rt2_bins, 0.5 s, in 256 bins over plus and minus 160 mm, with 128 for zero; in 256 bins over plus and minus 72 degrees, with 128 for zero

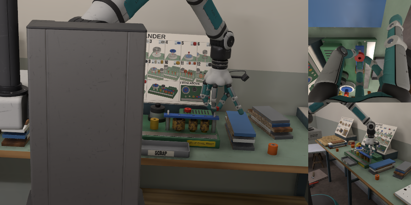R 458 -465 103, 0 0 -100, -48 88 0, 22, tips 0 -19 146, 100 -33 140, 11 16 146, -11 16 146, -89 -29 145. Base. Camera -1178 -19 646, 94 -12 -31, -11 -99 5

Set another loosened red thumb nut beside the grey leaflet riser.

0 148 130 131 128 128 76 243 128 128 128 128 128 128 128 128 128 128 128 128 128 128 128 128 128 128
